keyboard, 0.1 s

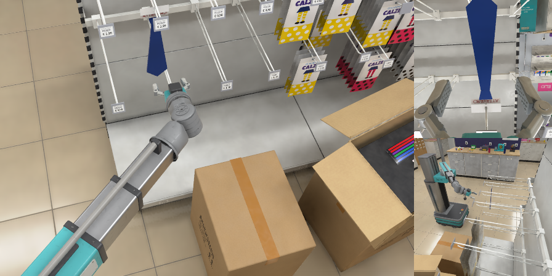R -40 1049 844, -28 34 90, -95 0 -30, 70. Camera 2102, 6 84 53, 100 -7 0

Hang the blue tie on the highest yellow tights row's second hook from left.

> d1 s1
